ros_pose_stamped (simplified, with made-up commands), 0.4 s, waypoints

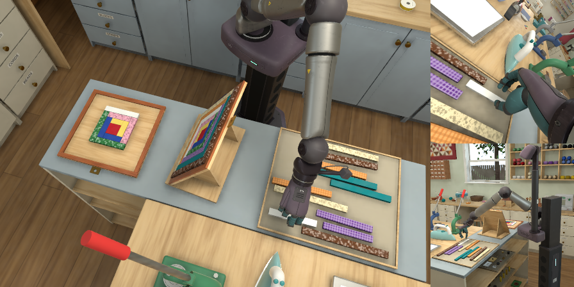R 466 529 947, 0 0 -100, 88 48 0, 28, tips 15 26 125, 24 68 125, 6 68 126, -10 40 66, -21 39 59. Base. Camera 819 525 1894, -33 -31 -89, -70 72 1
pose: {position: {x: 0.4662, y: 0.5291, z: 0.9468}, orientation: {x: -0.512, y: -0.859, z: 0.001, w: 0.002}}
gripper: {position: 0.0276}
thumb: {thumb_x: 0.0146, thumb_y: 0.0257, thumb_z: 0.1246}
index: {index_x: 0.0242, index_y: 0.0685, index_z: 0.1251}
middle: {middle_x: 0.0064, middle_y: 0.0681, middle_z: 0.1255}
ring: {ring_x: -0.0097, ring_y: 0.0401, ring_z: 0.0659}
little: {little_x: -0.0215, little_y: 0.0389, little_z: 0.0593}
base: {forward: 0.0000, left: 0.0000, turn_left: 0.000}

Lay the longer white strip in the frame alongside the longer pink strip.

pose: {position: {x: 0.4628, y: 0.5378, z: 0.9341}, orientation: {x: -0.512, y: -0.859, z: -0.001, w: 0.001}}
thumb: {thumb_x: 0.0147, thumb_y: 0.0256, thumb_z: 0.1246}
middle: {middle_x: 0.0063, middle_y: 0.0680, middle_z: 0.1255}
ring: {ring_x: -0.0098, ring_y: 0.0401, ring_z: 0.0654}
little: {little_x: -0.0213, little_y: 0.0388, little_z: 0.0593}
base: {forward: 0.0000, left: 0.0002, turn_left: 0.000}
